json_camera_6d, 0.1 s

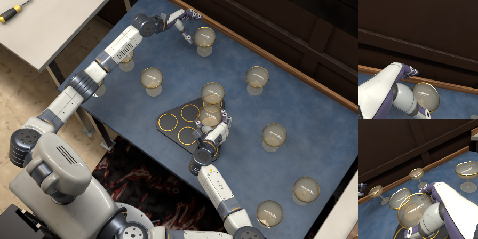R 113 -8 1804, -27 -54 80, 94 -33 9, 82, tips 15 -3 125, 21 96 125, 4 92 125, -13 89 122, -27 91 108. L 62 -353 1932, 78 45 43, -31 88 -35, 96, tips 15 13 123, 21 -104 125, 4 -106 125, -13 -107 122, -28 -104 102. Base. Camera 2560, -5 -38 -92
{"right": {"position": [0.113, -0.008, 1.804], "rotation": [-0.217, -0.772, -0.598, 0.939, -0.332, 0.088], "gripper": 0.082, "thumb": [0.015, -0.003, 0.125], "index": [0.021, 0.096, 0.125], "middle": [0.004, 0.092, 0.125], "ring": [-0.013, 0.089, 0.122], "little": [-0.027, 0.091, 0.108]}, "left": {"position": [0.062, -0.353, 1.932], "rotation": [0.537, -0.140, -0.832, -0.313, 0.883, -0.351], "gripper": 0.096, "thumb": [0.015, 0.013, 0.123], "index": [0.021, -0.104, 0.125], "middle": [0.004, -0.106, 0.125], "ring": [-0.013, -0.107, 0.122], "little": [-0.028, -0.104, 0.102]}, "base": [0.000, 0.000, 0.000]}

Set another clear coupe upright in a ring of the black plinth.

{"right": {"position": [0.114, -0.009, 1.807], "rotation": [-0.213, -0.777, -0.593, 0.939, -0.330, 0.094], "gripper": 0.067, "thumb": [0.015, 0.009, 0.126], "index": [0.021, 0.085, 0.126], "middle": [0.004, 0.091, 0.125], "ring": [-0.013, 0.089, 0.122], "little": [-0.027, 0.091, 0.108]}, "left": {"position": [0.067, -0.350, 1.937], "rotation": [0.537, -0.140, -0.832, -0.313, 0.883, -0.351], "gripper": 0.096, "thumb": [0.015, 0.013, 0.123], "index": [0.021, -0.106, 0.125], "middle": [0.004, -0.107, 0.125], "ring": [-0.013, -0.107, 0.121], "little": [-0.028, -0.104, 0.102]}, "base": [0.000, 0.000, 0.000]}
